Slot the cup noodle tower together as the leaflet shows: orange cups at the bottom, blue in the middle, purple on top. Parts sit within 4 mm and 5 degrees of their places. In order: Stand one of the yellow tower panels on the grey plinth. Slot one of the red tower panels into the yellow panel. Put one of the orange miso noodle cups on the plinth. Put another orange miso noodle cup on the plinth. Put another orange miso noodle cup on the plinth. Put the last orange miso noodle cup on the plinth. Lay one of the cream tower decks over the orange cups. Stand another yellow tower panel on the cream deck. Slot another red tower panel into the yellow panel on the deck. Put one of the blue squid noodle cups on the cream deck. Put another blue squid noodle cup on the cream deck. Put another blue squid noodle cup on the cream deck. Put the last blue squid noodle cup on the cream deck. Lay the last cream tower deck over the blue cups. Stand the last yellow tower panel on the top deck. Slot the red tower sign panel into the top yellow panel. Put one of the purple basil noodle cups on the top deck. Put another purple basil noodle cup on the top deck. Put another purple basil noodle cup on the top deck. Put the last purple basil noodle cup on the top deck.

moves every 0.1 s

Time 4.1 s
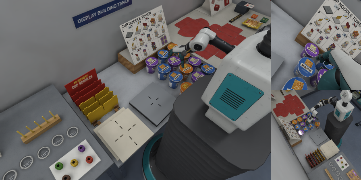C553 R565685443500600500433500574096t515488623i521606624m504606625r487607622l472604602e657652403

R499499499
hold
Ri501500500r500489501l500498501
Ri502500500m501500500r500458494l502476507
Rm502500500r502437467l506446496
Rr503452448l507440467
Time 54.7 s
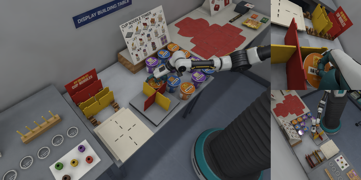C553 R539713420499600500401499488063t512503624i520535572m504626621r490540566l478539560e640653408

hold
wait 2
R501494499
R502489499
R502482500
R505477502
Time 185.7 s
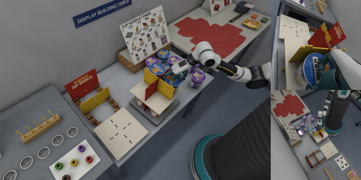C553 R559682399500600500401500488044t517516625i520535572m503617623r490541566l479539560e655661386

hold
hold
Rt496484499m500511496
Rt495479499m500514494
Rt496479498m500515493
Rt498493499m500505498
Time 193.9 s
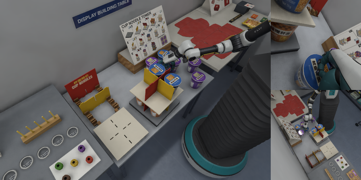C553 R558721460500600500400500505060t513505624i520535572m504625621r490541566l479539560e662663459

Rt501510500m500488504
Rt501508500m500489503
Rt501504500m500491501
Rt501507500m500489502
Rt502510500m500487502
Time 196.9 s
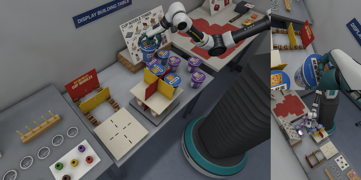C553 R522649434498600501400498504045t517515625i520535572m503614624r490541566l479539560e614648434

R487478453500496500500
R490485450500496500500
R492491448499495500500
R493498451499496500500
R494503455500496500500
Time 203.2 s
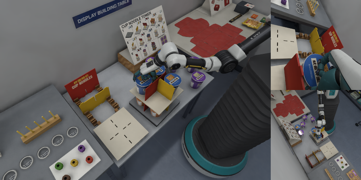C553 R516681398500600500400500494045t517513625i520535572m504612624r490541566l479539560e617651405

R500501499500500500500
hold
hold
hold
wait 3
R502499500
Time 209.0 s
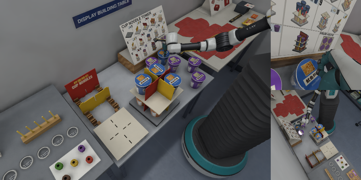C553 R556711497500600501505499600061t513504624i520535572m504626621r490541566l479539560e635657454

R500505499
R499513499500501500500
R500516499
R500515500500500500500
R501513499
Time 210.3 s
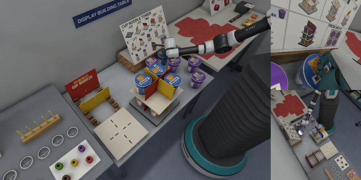C553 R555721497500600500505500600061t513504624i520535572m504626621r490541566l479539560e631656449

hold
hold
hold
Rt502510500m500487504
hold
Rt501508500m500489503
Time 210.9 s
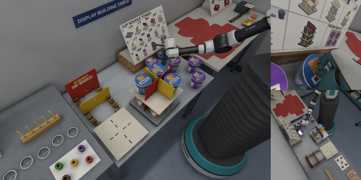C553 R555721498500600500505500600049t514511624i520535572m504616624r490541566l479539560e631656449

Rt501505500m500490502
Rt501507499m500488502
Rt501510499
Rt501514499
Rt501517499
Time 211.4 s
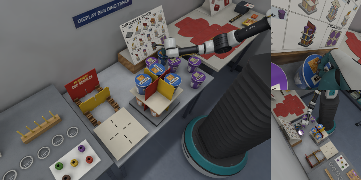C553 R555721498500600500505500600047t516512624i520535572m503613624r490541566l479539560e631656449

Rt501519498
hold
hold
hold
R501495500
R501491500
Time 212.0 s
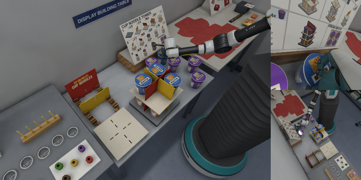C553 R555721498500600500505500600045t517516624i520535572m503616623r490541566l479539560e631656450

R501484499
R500477498500499500500
R498466494500494499500
R495459490499489498500
R489454489499486499500
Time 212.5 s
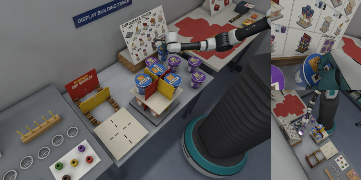C553 R554707495501600500497500600045t517516624i520535572m503616623r490541566l479539560e634656454

R485455489500484499500
R482456490500482500500
R480459491500482500500
R478460493500482501500
R477461494500482501500
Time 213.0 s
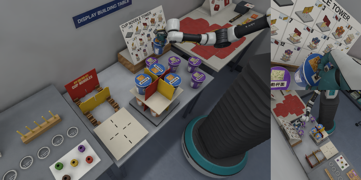C553 R544685491502600501465500594045t517516624i520535572m503616623r490541566l479539560e631652458

R475462494499482501500
R475464494499483500500
R475464494500483501500
R475464494500482501500
R477464493500482501500
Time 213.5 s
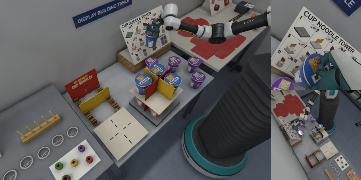C553 R531668488501600500439500579045t517516624i520535572m503616623r490541566l479539560e621644458

R478463492500483501500
R479462492500483500500
R480461491500482500500
R483463491500483501500
R486467492500485501500
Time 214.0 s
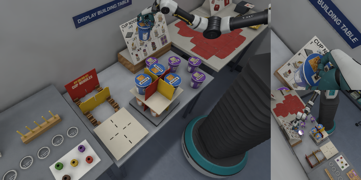C553 R518647484501600500414501552045t517516624i520535572m503616623r490541566l479539560e609633455

R490474494500488501500
R494481495500492501500
R497489497
hold
hold
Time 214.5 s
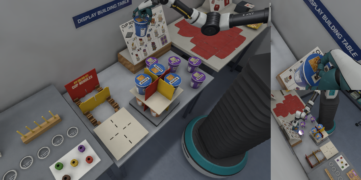C553 R514639482500600500409500540045t517516624i520535572m503616623r490541566l479539560e605627454

hold
hold
hold
R503498499
hold
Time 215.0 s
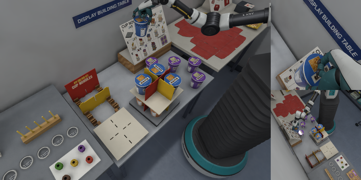C553 R514639482500600500409500541045t517516624i520535572m503616623r490541566l479539560e605627454

hold
hold
B500501499
B501504498
B503508495
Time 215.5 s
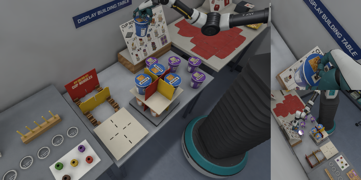C553 R514640482500600500409500541045t517516624i520535572m503616623r490541566l479539560e605627453

B505512492
B506517490
R501497497 B508521488
B510525485
B511530482
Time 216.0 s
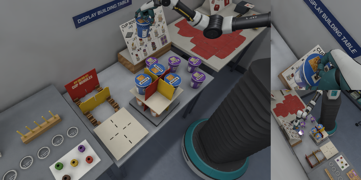C553 R517639479500600500410500544045t517516624i520535572m503616623r490541566l479539560e607627446

B512533480
B514536478
B515540476
B517544474
B518547472
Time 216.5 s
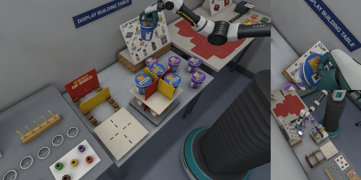C553 R523639471500600500415500552045t517516624i520535572m503616623r490541566l479539560e609627430

B519549470
B521553468
B522555466
B522557465
B524561463
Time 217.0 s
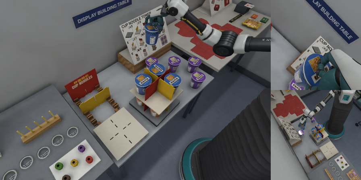C553 R530639459500600500422500563045t517516624i520535572m503616623r490541566l479539560e610627408

B525563462
B525563461
B526564461
B527567460
B527568458
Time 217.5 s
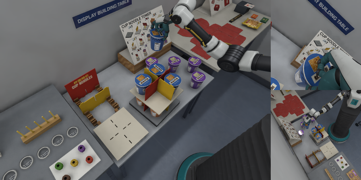C553 R536639444500600500432500574045t517516624i520535572m503616623r490541566l479539560e608627382

B527569458
B527569458
B528570457
B528569458
B528569458
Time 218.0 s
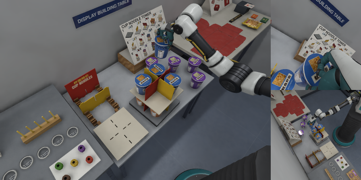C553 R540639427500600500445500584045t517516624i520535572m503616623r490541566l479539560e601627354

B527568458
B527568458
B527566460
B526566460
B525564461
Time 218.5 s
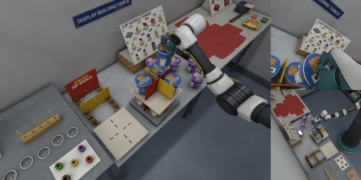C553 R541639410500600500459500591045t517516624i520535572m503616623r490541566l479539560e590627328

B524561463
B524560464
B523557465
B522555466
B520552468
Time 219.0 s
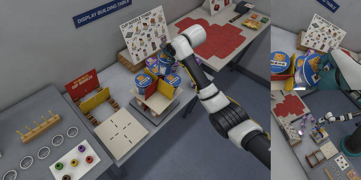C553 R540639395500600500472500596045t517516624i520535572m503616623r490541566l479539560e577627308

B518549471
B518547472
B517543474
B515539476
B513536478
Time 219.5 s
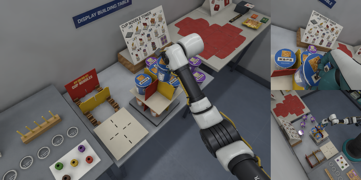C553 R537639384500600500482500598045t517516624i520535572m503616623r490541566l479539560e566627293

B512532481
B511528483
B509524485
B507520488
B506516490
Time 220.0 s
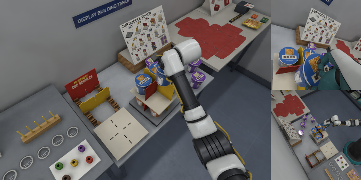C553 R536639378500600500488500599045t517516624i520535572m503616623r490541566l479539560e558627285

B505512493
B503507496
hold
hold
hold
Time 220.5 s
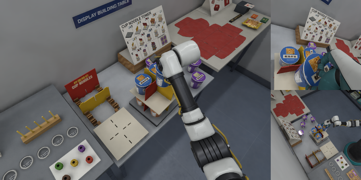C553 R535639376500600500490500599045t517516624i520535572m503616623r490541566l479539560e556627283

hold
hold
hold
R499497498
hold
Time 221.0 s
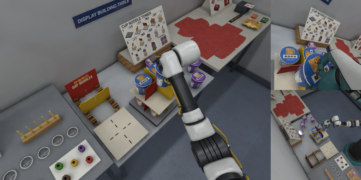C553 R535639376500600500490500599045t517516624i520535572m503616623r490541566l479539560e556627283

hold
R498507495
R495519492500499500500
R494531491
R496537493
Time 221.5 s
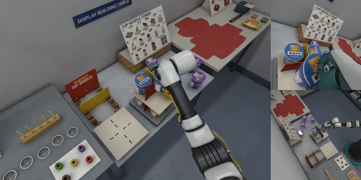C553 R533650374500600500489500599044t517516624i520535572m503616623r490541566l479539560e558632280

R498540496
R499541498
R500541498
R500540498
R500534498
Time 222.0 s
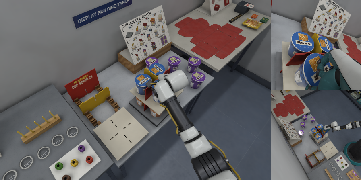C553 R533673374500600499489501599044t517516624i520535572m503616623r490541566l479539560e559641275

R500528498
R500520498
R500513498
R500505498
R500500498
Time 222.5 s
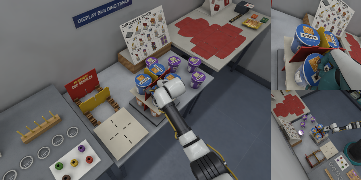C553 R533682374500600500489500599044t517516624i520535572m503616623r490541566l479539560e559643273

hold
hold
Rt496485500m500511497
Rt495480499m500514495
Rt496480498m500515493
Rt498492499m500505498
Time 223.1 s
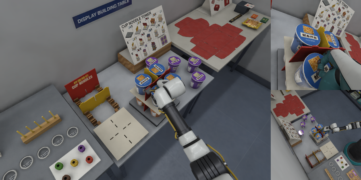C553 R533682373500600500489500599071t513497623i520535572m503631617r490541566l479539560e559643273

Rt500503500m501497502
Rt500507501m501494504
Rt501506501
hold
Rt500502500
hold
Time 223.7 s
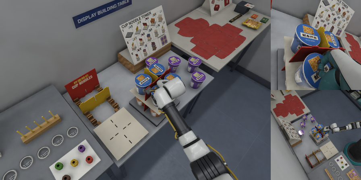C553 R533682373500600500489500599061t513504624i520535572m504625621r490541566l479539560e559643273

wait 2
R500494498
R500489498
R500485499
R500483499
R500483498
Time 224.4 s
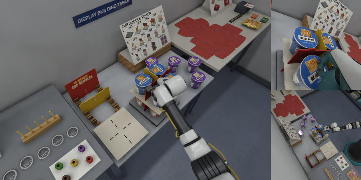C553 R533678374500600500489500599061t513504624i520535572m504625621r490541566l479539560e559642274

R499485498
R499491498
R500495498
hold
hold
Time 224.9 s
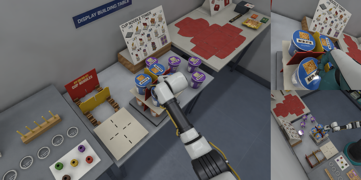C553 R533673373500600500489500599061t513504624i520535572m504625621r490541566l479539560e560642274

R498496494499504500500t502506500i500499514m502475504
R495494489496509501500t502512500i502513542m502469504
R492493484494513502500t502513500i504532549
R490491481493516502500t501512500m501487500
R490490479493517503500t500511500m501487500
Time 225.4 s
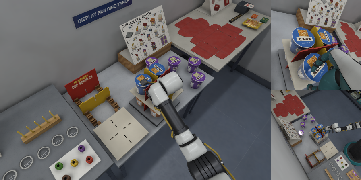C553 R529671366496600491510509599043t515520624i523564624m506592625r490541566l479539560e556643273

R490489477493517504500t500510500m500488500
R491490477493518504500t500504500m500488500
R490491477492518504500t500503500m500488500
R489493477492517504500m500488500
R490495479493517504500m500489500
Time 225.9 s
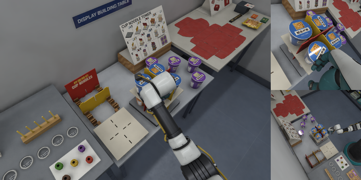C553 R523667354483597482540524588026t515527624i523566625m506571625r490541566l479539560e551644272

R491500480493518505500t501507498i500496499m500499499r500500499l500500499
R492504482493518506500t500501500i500500501m500497500r500499500l501500500
R493510484493517506500t500505499i500499500m500497500
R494513486494516506500t501511497i499496499m500493499r500500497l500500498
R494518488494517506500t500497500i500501500m500498500r500501500l499500500
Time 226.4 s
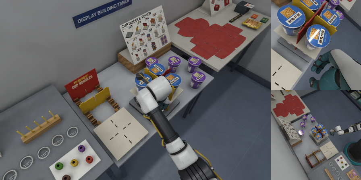C553 R519672346466592479563539567011t516537622i523562624m506564624r490540564l479539558e549646269

R494521490494517506500r500500501l500500501
R495525491494517507500t499492502
R496528491494517507500
R497530490495517507500
R496530489496517508500
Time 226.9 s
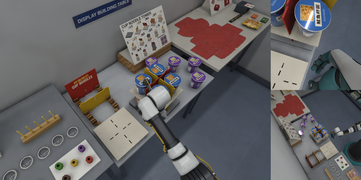C553 R516688342448584483574554539022t515528624i523566625m506565625r490540566l479539560e551650266

R496531488496517508500
R497530487496517508500
R497530485497517508500
R496531485497517508500
R496532484497517508500
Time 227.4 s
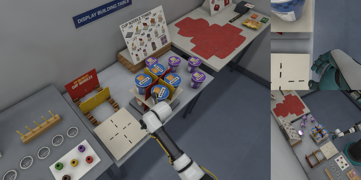C553 R513705336433574497573567511022t515528624i523566625m506565625r490540566l479539560e557657258

R496532483498518508500
R497532482499518508500
R497531481499517508500
R497530480500517508500
R496530479500518508500
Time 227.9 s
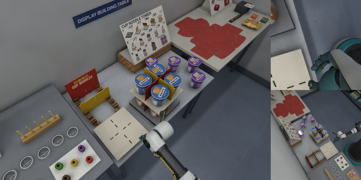C553 R511723327425563520562577486022t515528624i523566625m506565625r490540566l479539560e563664247

R497527479501517508500
R497524480501516507500
R498518484501513505500
R498512488501508504500
R499505493501504502500
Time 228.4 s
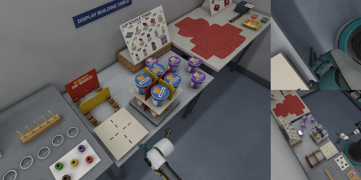C553 R510734319426555538549584475022t515528624i523566625m506565625r490540566l479539560e565669235

hold
R499498500500500500500
hold
R498499501
R492501508
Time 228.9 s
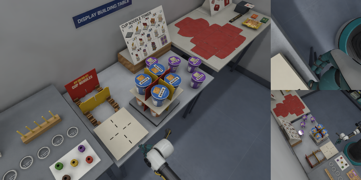C553 R509734320426555539548584474022t515528624i523566625m506565625r490540566l479539560e565669235

R485503515
R484503517
R485503515
R487503513
R489502511
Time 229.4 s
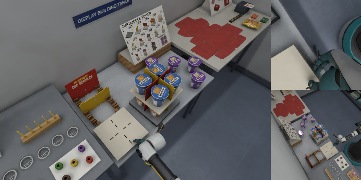C553 R502736328426555538548584474022t515528624i523566625m506565625r490540566l479539560e554666243

hold
R499498501
hold
R500498499
hold
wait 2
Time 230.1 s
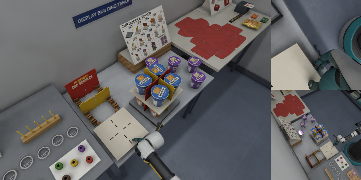C553 R501737330426555539548584474022t515528624i523566625m506565625r490540566l479539560e551664245

R499499500
hold
hold
hold
R501497498t500505500i500495500m500496500
